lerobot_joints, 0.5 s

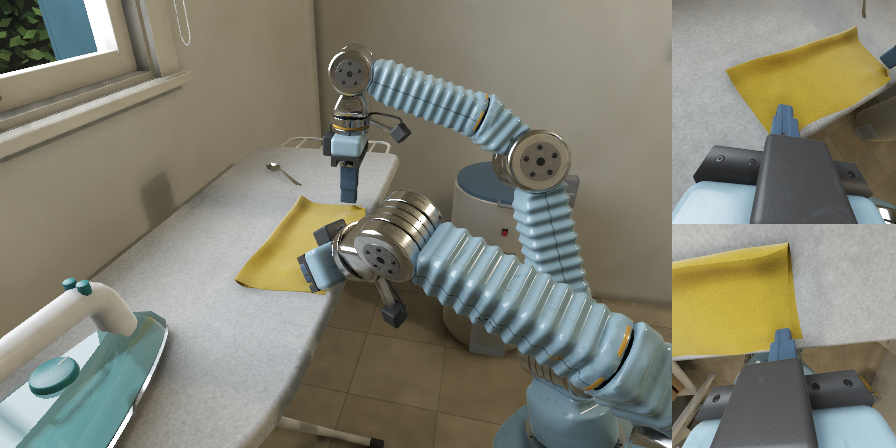R joints 5 -4 -24 62 -21 107 3, 292 -534 913, 4 -4 -100, -66 -75 0, 0. L joints -45 56 30 37 -15 59 -23, 448 -373 899, 11 -78 -62, -99 -15 0, 0. Torso joints 238. Camera 663 128 1279, -40 -78 -49, -88 48 -4
{"right_j1.pos": 5.2, "right_j2.pos": -4.3, "right_j3.pos": -24.2, "right_j4.pos": 62.1, "right_j5.pos": -20.8, "right_j6.pos": 106.9, "right_j7.pos": 2.6, "right_grip.pos": 0, "left_j1.pos": -44.9, "left_j2.pos": 55.9, "left_j3.pos": 29.9, "left_j4.pos": 37.5, "left_j5.pos": -15.2, "left_j6.pos": 59.4, "left_j7.pos": -22.9, "left_grip.pos": 0, "t1.pos": 237.9}

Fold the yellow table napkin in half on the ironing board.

{"right_j1.pos": 7.0, "right_j2.pos": -0.9, "right_j3.pos": -26.6, "right_j4.pos": 53.8, "right_j5.pos": -18.6, "right_j6.pos": 111.0, "right_j7.pos": -2.0, "right_grip.pos": 0, "left_j1.pos": -44.9, "left_j2.pos": 56.0, "left_j3.pos": 29.9, "left_j4.pos": 37.4, "left_j5.pos": -15.3, "left_j6.pos": 59.5, "left_j7.pos": -22.9, "left_grip.pos": 0, "t1.pos": 237.8}
